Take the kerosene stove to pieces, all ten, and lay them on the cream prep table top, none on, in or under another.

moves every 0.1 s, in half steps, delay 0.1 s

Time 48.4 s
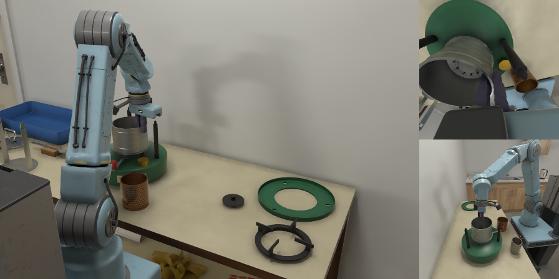C524 R446629555500600500581500442007e439540483

hold
R500500500500500500493
hold
hold
hold
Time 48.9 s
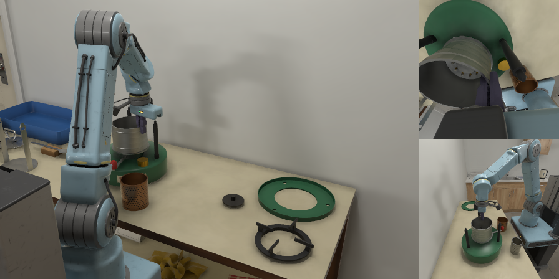C524 R446629555500600500581500442002e439540483

hold
hold
hold
hold
R499484499
R499466499
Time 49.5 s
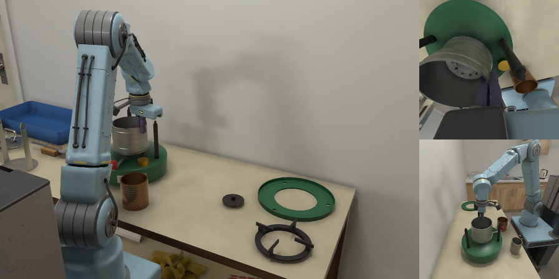C524 R446629555500600500581500442001e439539483

R500442500
R500424503
R499418501
R500422500
R500442500
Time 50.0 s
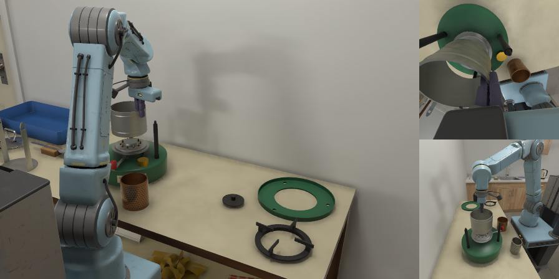C524 R446613555501600500581500442001e438537478

R501464501
R501482501
hold
R500500500
hold
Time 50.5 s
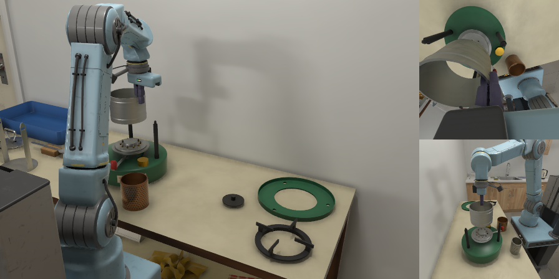C524 R446604555500600500581500442001e438536476

R500498497
R502486483
R510472463
R524466438501500501500
R540468417
R554480408
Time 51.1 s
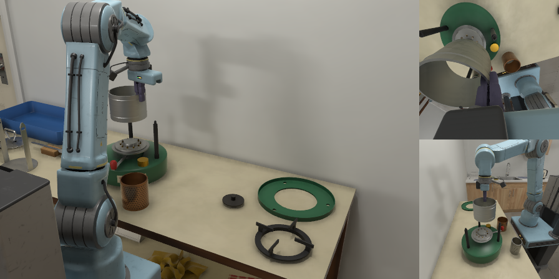C524 R450599545500600501581500442001e437532463

R560494411
R564510415
R564522418
R566532422
R566536428
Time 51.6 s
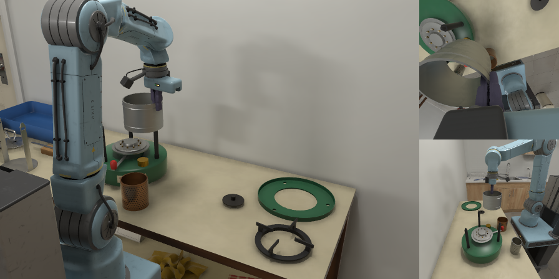C524 R465600523500600501581501442001e436530449

R569540430
R571546432
R568548435
R568552437
R568558440
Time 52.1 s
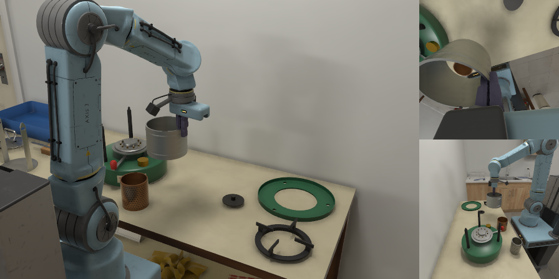C524 R483612504500600501581501442001e437530444

R567562442
R567562445
R568562446
R564564450
R561568451
